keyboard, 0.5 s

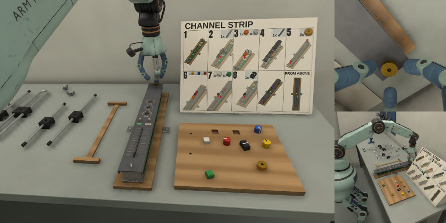R -60 331 718, 0 100 0, -25 0 97, 37, tips 0 -27 146, 23 13 147, -23 13 147. Base. Camera 404, -3 56 83, 100 5 0

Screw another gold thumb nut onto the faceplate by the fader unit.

> d1 r18 s51 q12 x1
